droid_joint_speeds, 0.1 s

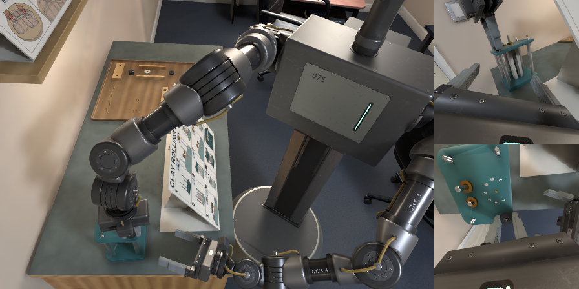R joints 112 -12 145 72 47 34 162, 645 -277 174, 0 0 -100, -71 70 0, 24. L joints 57 4 -99 62 19 17 -144, 600 -182 121, 29 -96 0, -83 -25 -50, 110. Torso joints 778. Base. Camera 808 41 920, -56 -31 -77, -56 83 7

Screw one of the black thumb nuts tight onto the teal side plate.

[0.01, -0.01, -0.01, 0.02, 0.01, -0.01, -0.02, 0.64, 0.00, 0.01, 0.00, 0.03, 0.00, -0.02, -0.01, 0.00, 0.000, 0.000, 0.000, 0.00]
